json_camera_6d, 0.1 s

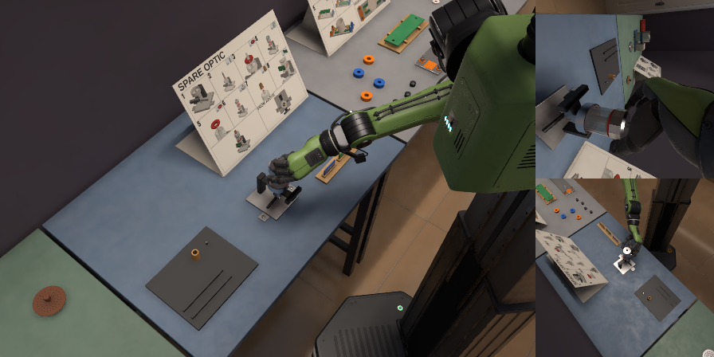R 30 -28 1274, -65 2 76, -57 65 -50, 40, tips 15 9 125, 15 87 125, 6 43 74, -10 40 66. Base. Camera 1157, 0 -61 -79
{"arm": {"position": [0.030, -0.028, 1.274], "rotation": [0.508, 0.757, 0.412, -0.569, 0.654, -0.499], "gripper": 0.040, "thumb": [0.015, 0.009, 0.125], "index": [0.015, 0.087, 0.125], "middle": [0.006, 0.043, 0.074], "ring": [-0.010, 0.040, 0.066]}, "base": [0.000, 0.000, 0.000]}

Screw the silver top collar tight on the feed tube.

{"arm": {"position": [0.030, -0.029, 1.274], "rotation": [0.517, 0.773, 0.367, -0.601, 0.633, -0.487], "gripper": 0.036, "thumb": [0.015, 0.012, 0.125], "index": [0.015, 0.082, 0.125], "middle": [0.006, 0.043, 0.074], "ring": [-0.010, 0.040, 0.066]}, "base": [0.000, 0.000, 0.000]}
